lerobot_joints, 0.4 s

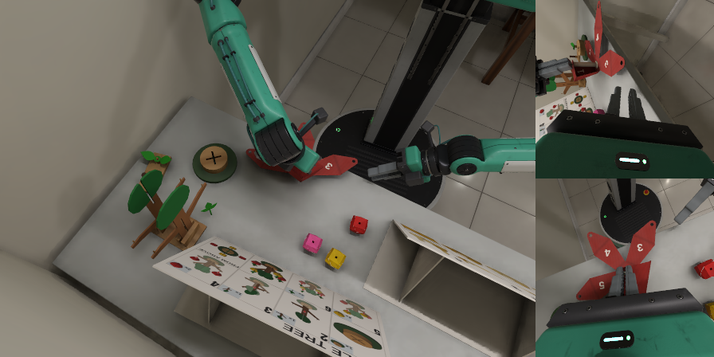R joints 47 45 -71 94 87 -92 63, 460 -238 109, -47 17 -87, 33 94 0, 5. L joints 31 32 -85 103 -154 21 -81, 404 -60 40, 25 -78 -57, -17 55 -82, 15. Torso joints 786. Base. Camera 918 -153 888, -42 -16 -89, -37 93 1
{"right_j1.pos": 47.3, "right_j2.pos": 45.3, "right_j3.pos": -71.1, "right_j4.pos": 93.5, "right_j5.pos": 87.0, "right_j6.pos": -92.1, "right_j7.pos": 63.2, "right_grip.pos": 4, "left_j1.pos": 30.8, "left_j2.pos": 32.0, "left_j3.pos": -85.2, "left_j4.pos": 102.6, "left_j5.pos": -153.8, "left_j6.pos": 21.0, "left_j7.pos": -80.9, "left_grip.pos": 13, "t1.pos": 785.7, "forward.pos": 0.0, "left.pos": 0.0, "turn_left.pos": 0.0}

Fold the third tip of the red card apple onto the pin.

{"right_j1.pos": 44.3, "right_j2.pos": 49.0, "right_j3.pos": -68.3, "right_j4.pos": 95.7, "right_j5.pos": 89.6, "right_j6.pos": -84.6, "right_j7.pos": 76.6, "right_grip.pos": 0, "left_j1.pos": 30.8, "left_j2.pos": 32.0, "left_j3.pos": -85.2, "left_j4.pos": 102.5, "left_j5.pos": -153.7, "left_j6.pos": 20.9, "left_j7.pos": -80.9, "left_grip.pos": 13, "t1.pos": 785.8, "forward.pos": 0.0, "left.pos": -0.1, "turn_left.pos": 0.0}
